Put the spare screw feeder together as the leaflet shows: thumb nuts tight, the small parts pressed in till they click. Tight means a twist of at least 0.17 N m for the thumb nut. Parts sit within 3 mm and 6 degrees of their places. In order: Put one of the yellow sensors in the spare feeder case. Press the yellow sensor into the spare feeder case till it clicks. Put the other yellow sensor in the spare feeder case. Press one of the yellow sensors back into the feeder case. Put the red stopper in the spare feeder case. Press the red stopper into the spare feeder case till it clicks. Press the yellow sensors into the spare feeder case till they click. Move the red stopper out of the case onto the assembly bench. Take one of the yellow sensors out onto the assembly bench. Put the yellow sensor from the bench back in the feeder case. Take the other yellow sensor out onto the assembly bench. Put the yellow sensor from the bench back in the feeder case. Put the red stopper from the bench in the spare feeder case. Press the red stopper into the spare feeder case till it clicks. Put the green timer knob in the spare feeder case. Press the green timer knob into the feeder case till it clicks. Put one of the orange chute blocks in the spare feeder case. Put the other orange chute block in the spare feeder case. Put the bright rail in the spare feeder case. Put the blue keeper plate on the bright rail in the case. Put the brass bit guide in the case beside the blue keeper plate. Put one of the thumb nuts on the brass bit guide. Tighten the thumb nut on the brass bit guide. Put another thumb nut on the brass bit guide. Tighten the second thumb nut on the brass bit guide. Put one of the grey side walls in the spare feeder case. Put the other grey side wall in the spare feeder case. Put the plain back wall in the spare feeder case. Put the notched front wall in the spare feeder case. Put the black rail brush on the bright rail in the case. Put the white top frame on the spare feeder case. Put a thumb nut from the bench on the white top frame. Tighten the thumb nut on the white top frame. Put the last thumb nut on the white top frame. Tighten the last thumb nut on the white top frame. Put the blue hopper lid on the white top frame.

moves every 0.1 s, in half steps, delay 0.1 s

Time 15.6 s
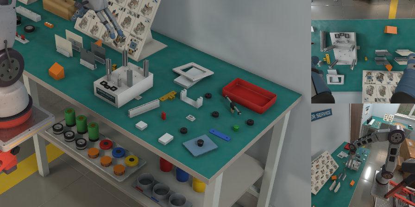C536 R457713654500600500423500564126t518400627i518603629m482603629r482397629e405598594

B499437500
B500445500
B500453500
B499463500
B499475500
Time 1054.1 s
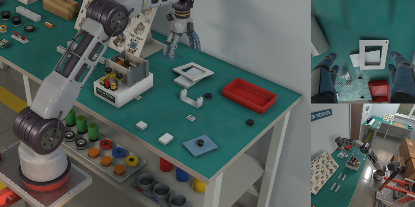C536 R535748679503599489578504562126t518428647i518572647m482572647r482428647e469682617

R537536530496504499500
R525522520
R515510510
hold
hold
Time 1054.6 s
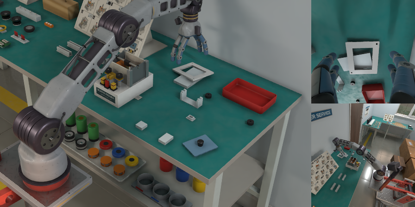C536 R541754684503599487579505561126t518428647i518572647m482572647r482428647e474693623

hold
hold
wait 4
R501504499
R503508497
R505516491499500499500
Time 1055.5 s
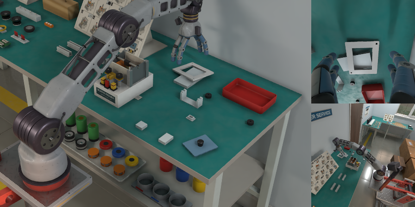C536 R541754684504599487579505561126t518428647i518572647m482572647r482428647e474693623

R506520487
R509524484
R512528484
R510530482499500501500
R509532484
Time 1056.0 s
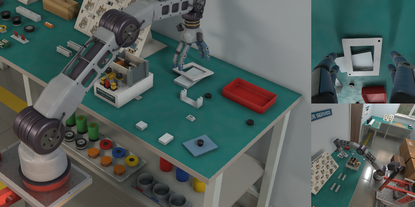C536 R543760680504599486579505561126t518428647i518572647m482572647r482428647e475692621

R503532487
R502530491
R501522496
R503514497
R501506499
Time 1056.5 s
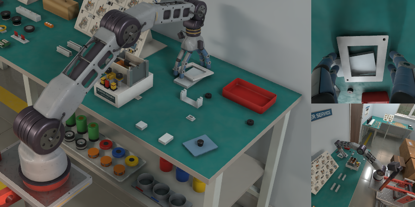C536 R544767678503599486579506561126t518428647i518572647m482572647r482428647e476692620

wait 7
Rt501502500i500498500m500499500r500501500
Rt501505500i500495500m500495500r500504500
Rt500508500i500492500m500492500r500508500
Rt500510500i500490500m500490500r500510500
Rt500509500i500495500m500496500r500510500
Ri500496500m500496500r500504500
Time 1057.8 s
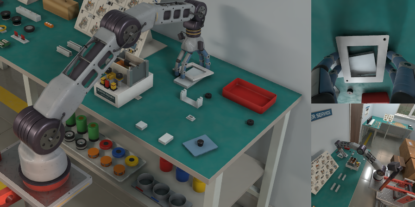C536 R544767678504599486579506561110t518437647i518563647m482563647r482437647e476692620

Rt500499501i500492501m500493501r500504501
Rt500508503i500476503m500476503r500518503
Rt500519503i500463501m500463501r500534501
Rt500524502i500462500m500462500r500540500
Rt500524502m500464500
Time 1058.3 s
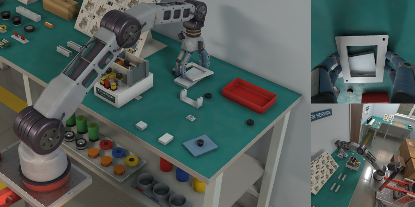C536 R544767678504599486579506561106t519438648i518559647m482560647r482438647e476692620

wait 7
R500496500
R500488500
R499472501
R494458500
R486450495503498500500
R477444490504496501500
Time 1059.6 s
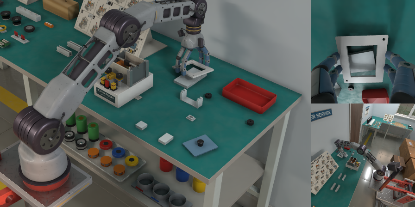C536 R544761678504599486579506561106t519438648i518559647m482560647r482438647e474689619

R472444486506494502500
R471448488506494502500
R468448488507494501500
R467448489507494501500
R465448488506494502500
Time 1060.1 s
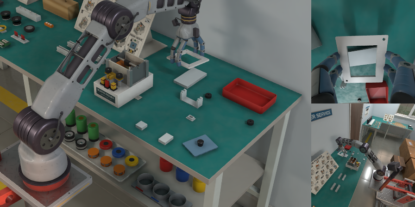C536 R536748675503600492576503565106t519438648i518559647m482560647r482438647e467677613

R467450486504494501500
R459456485504494501500
R455462484504494501500
R451470483503494503500
R448474483503494503500
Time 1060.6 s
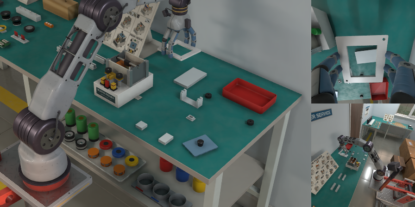C536 R526737672503600496572501569106t519438648i518559647m482560647r482438647e459667605

R446478482
R448476480501496501500
R448476480500494503500
R445474481502494504500
R444476482503494503500
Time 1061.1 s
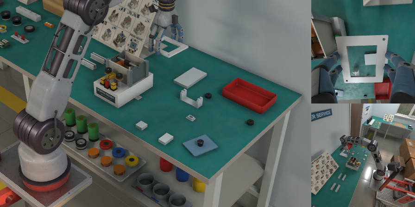C536 R513732667501600498569501572106t519438648i518559647m482560647r482438647e449659598

R445476481503494503500
R448480480501494501500
R449482479501496501500
R447488475r500541499
R447496469
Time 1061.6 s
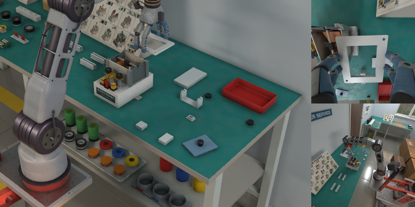C536 R500727663500600500566500575106t519438648i518559647m482560647r482438647e439652589

R447500466
R448502468
R448502468
R448502468
R454506470
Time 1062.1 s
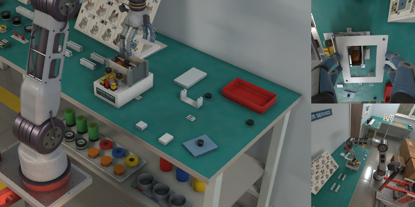C536 R486727655500600500566500575106t519438648i518559647m482560647r482438647e429648579

R462510474
R476512482
R487510488
R494506495
hold
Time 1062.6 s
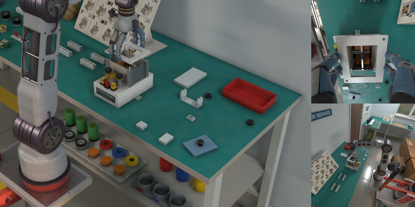C536 R479730650500600500566500575106t519438648i518559647m482560647r482438647e425646575

hold
hold
R500500500
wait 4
R500500500
R500504500
R501508499
R501510499
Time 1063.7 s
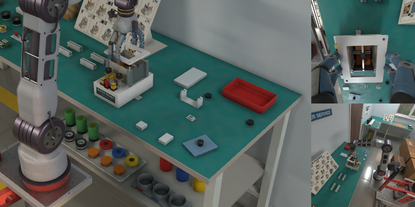C536 R479730650500600500566500575106t519438648i518559647m482560647r482438647e426646575

R501510499
R501512501500500503500
R501510501
hold
hold
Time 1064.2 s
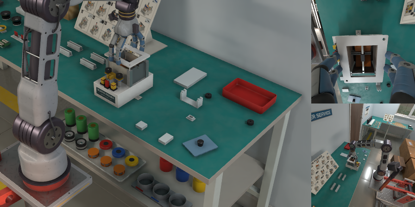C536 R479733650498600500566501575106t519438648i518559647m482560647r482438647e426647576

hold
hold
R500500500
Rt500522501r500542499
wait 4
R500502500
hold
R499504499
R499504499
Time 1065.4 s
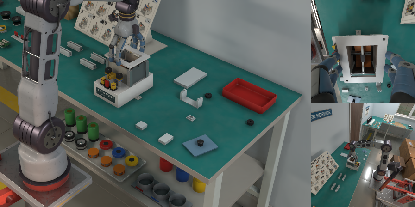C536 R479734650499600500566501575106t519438648i518559647m482560647r482438647e426647576

R500504500
R500502500499500499500
hold
R500500500
hold
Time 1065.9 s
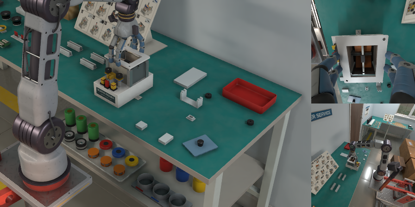C536 R479734650499600499566501575106t519438648i518559647m482560647r482438647e426647576

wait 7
R500500500
R500504500
R500506500
R500508500
R500510500
R500510500
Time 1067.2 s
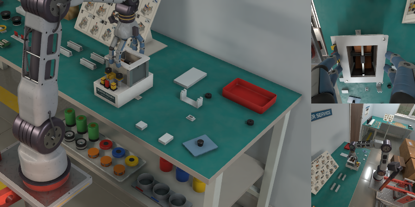C536 R479736650499600499566501575106t519438648i518559647m482560647r482438647e427647576

R500508500
R500506500
hold
hold
hold
hold
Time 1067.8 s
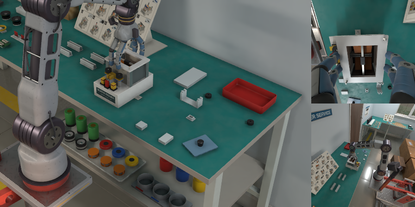C536 R479737650499600500566501575107t519437647i518560647m482560647r482437647e427647577

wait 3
R500502500t500517502i501471501m501471501r501534501
Rt500507501i500489501m500489501r500513502
Rt500499500i500501500m500501500r500499500
hold
Rt500499500
Ri500500501m500500501r500500501
Rt500498500i500502500m500502500r500498500
Rt500494500i500507500m500506500r500494500
Ri500507500m500507500r500494500
hold
Ri500502500m500502500r500500499
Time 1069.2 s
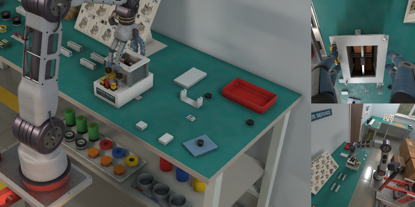C536 R479738650499600499566501575124t519429647i518569647m482570647r482429647e427647577

Rt500501500r500501500
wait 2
R500492500
R500480500
R500462500
R504452498500498500500t500501500i500499500r500501500
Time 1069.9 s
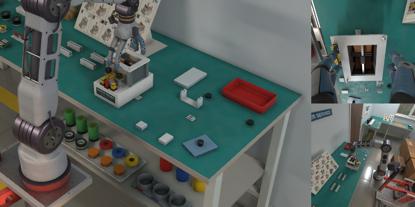C536 R479734650499600499566501575124t519430647i518570647m482570647r482430647e426647576

R522456496500492500500
R545472494500486500500t500505501i500491502m500492502r500509502
R565488493500482497500t500500499i500500499m500500499r500500499
R576496493500478497500t500502499i500498499m500498499r500502499
R579502492500476497500t500505499i500497499m500497499r500503499
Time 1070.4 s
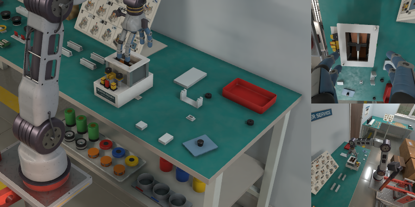C536 R491727648500600500556500583118t519433647i518566647m482567647r482434647e430648578

R582504495500476497500t500509500i500492500m500492500r500508500
R580502494498478496500t500510500i500490500m500490500r500510500
R582502492498478496500t500509500i500489500m500489500r500511500
R580504491500476497500i500490500m500489500r500510500
R580508491500476497500t500505500i500496500m500491500r500504500
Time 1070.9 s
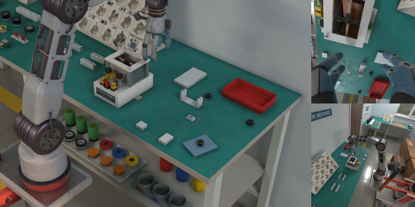C536 R511728646502600499538500592090t519446647i518552647m482553647r482447647e441651583

R577516488500476497500t500505500i500496500m500496500r500505500
R576522487500476497500t500507500i500494500m500496500r500506500
R574528486500476497500t500508500i500491500m500496500r500509500
R574530486500476497500t500508500i500495500m500494500r500505500
R573532484500474497500t500507500i500495500m500492500r500505500
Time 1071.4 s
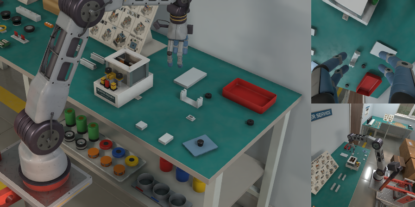C536 R530733643504600500518500598071t519457647i518544647m482545647r482456647e453656587

R573532487500474497500t500506500i500494500m500495500r500506500
R576530487500474497500i500491500m500495500r500505500
R576532487500476497500t500505500i500495500m500494500r500506500
R574532486500476497500t500505500i500495500m500491500r500505500
R572536489500476497500t500506500i500495500m500494500r500506500
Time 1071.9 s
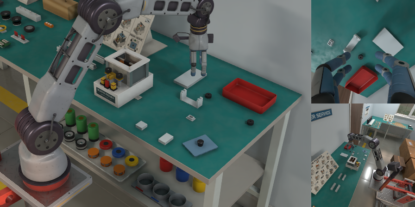C536 R549741639505600501496500600055t519465647i518536647m482536647r482463647e466664590

R566538492500478497500t500505500i500495500m500495500r500505500
R559544494500482497500t500505500i500495500m500494500r500505500
R541550496500488497500t500505500i500495500r500505500
R524554497t500505500i500494500m500494500r500505500
R511542499i500495500r500505500
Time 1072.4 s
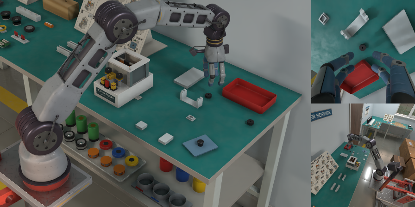C536 R561753637506600501483500598040t519473647i518529647m482528647r482471647e476672592

R506526500t500506499i500492498m500491498r500509498
R501512501t500512497i500484495m500483495r500517495
Rt500499500i500499500m500501500r500501500
Rt500496501i500505502
hold
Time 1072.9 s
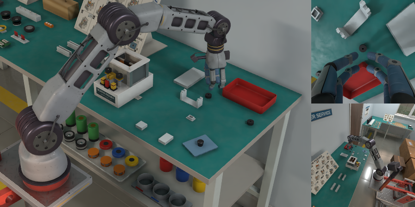C536 R562756637507600501483500599028t519477646i518521646m482521646r482479646e477673592

Ri500504501r500496501
Rt500499500m500501500
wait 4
R499504499
R499508499
R499514499
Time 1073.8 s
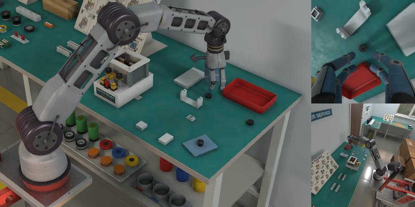C536 R562757637507600501483500599034t519475647i518525647m482525647r482475647e477672592

R500520500
R500526500
R500528500
R499528499
R499528499
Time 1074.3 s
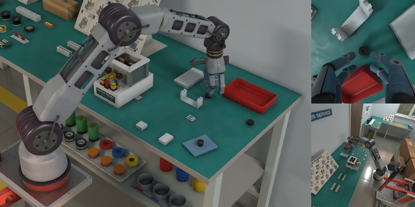C536 R561763637507600501483500599034t519475647i518525647m482525647r482475647e478674593

R500526500
R500522500
R500516500
R499510499
hold
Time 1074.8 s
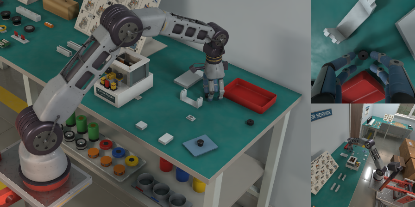C536 R561768637507600501483500599034t519475647i518525647m482525647r482475647e479675593

R500502500
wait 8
Rt500503500i500497500m500497500r500503500
Rt500506500i500493500m500494500r500507500
Rt500509500i500490500m500490500r500510500
Rt500503499i500497499m500498499r500502499
Rt500508497i500487496m500488496r500512496
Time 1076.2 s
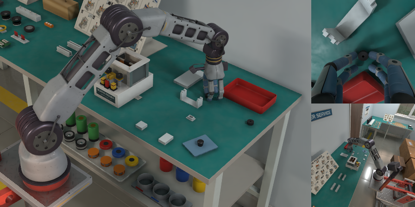C536 R561768637507600501483500599022t519481647i518519647m482518647r482482647e479675593

Rt500516493i500476489m500478490r500522490
Rt500522490i500468484m500471485r500529485
Ri500470485m500479489r500521489
Rt500523490i500469485
hold
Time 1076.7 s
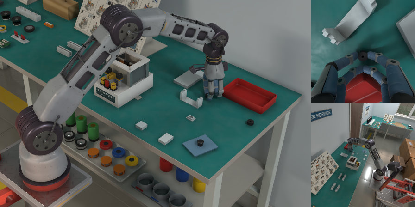C536 R561768637507600501483500599018t519483646i518517646m482505641r482495641e479675593

Rt500522490
hold
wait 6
R500492500
R500482500
R500462500
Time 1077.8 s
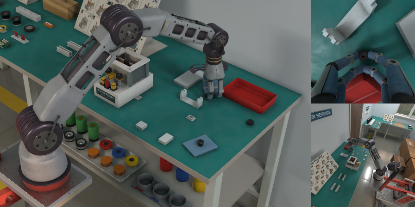C536 R561767637507600501483500599018t519484646i518517646m482505641r482495641e478674593

R499446501500498500500
R490434505500494500500
R479436511500486500500
R463442518500476500500
R452448524500470500500
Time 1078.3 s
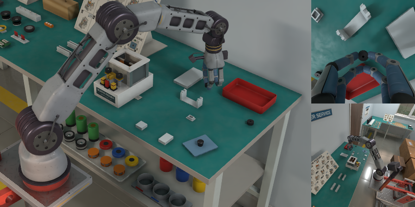C536 R559754638507600502477500597018t519484646i518517646m482505641r482495641e473670592

R445450529500466500500
R447452530499464501500
R446450527500464503500
R446452527501464501500i500468484
R445454526500464500500
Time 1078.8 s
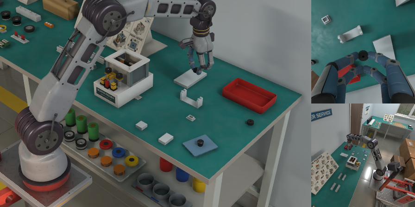C536 R545741645506600504449500586018t519484646i518517646m482505641r482495641e463663591

R445462529500464500500
R445472523500464500500
R443482519501464501500
R442488518499464501500
R443488519499464501500
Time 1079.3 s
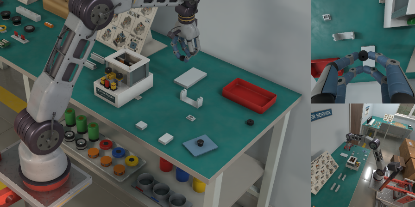C536 R532734652504600506425500566018t519484646i518517646m482505641r482495641e454658590

R443488519500464500500
R443488519501464501500
R442490518501464501500
R443490519500464500500
R444488518500466500500
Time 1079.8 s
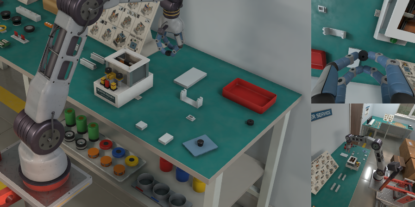C536 R517731656502600507408499540018t519484646i518517646m482505641r482495641e446654589

R445490520499466501500
R444490518499464501500
R443490519500464500500
R444486518501464501500
R444488518501464501500
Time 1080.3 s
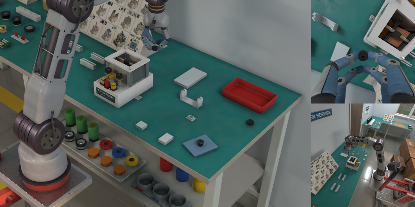C536 R503728661501600507401500510018t519484646i518517646m482505641r482495641e440652587

R444490518500464500500
R442490518500464500500
R443492519500464500500
R444490518500464500500
R443492516500464500500
